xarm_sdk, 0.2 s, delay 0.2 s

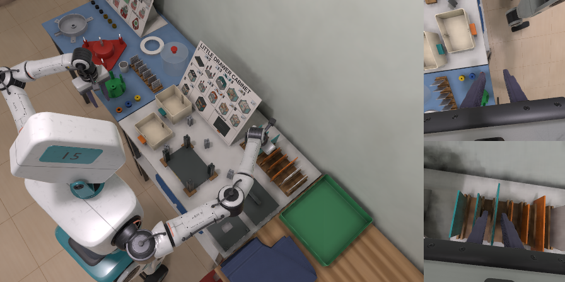R 736 -280 78, 44 -9 -89, -19 -98 0, 32. L 350 340 247, 0 0 -100, -98 18 0, 44. Base. Camera 30 -464 1402, 37 26 -89, 65 -76 5
right.set_servo_cartesian([735.8, -279.6, 78.5, 180.0, -26.9, -11.0])
right.set_gripper_position(213)
left.set_servo_cartesian([349.6, 339.9, 246.7, -180.0, -0.1, -100.6])
left.set_gripper_position(293)
base.move(0.0, 0.0, 0.0)

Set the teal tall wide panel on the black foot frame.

right.set_servo_cartesian([735.9, -279.9, 78.4, 180.0, -26.9, -11.0])
right.set_gripper_position(1)
left.set_servo_cartesian([349.5, 339.9, 246.7, -180.0, 0.0, -100.6])
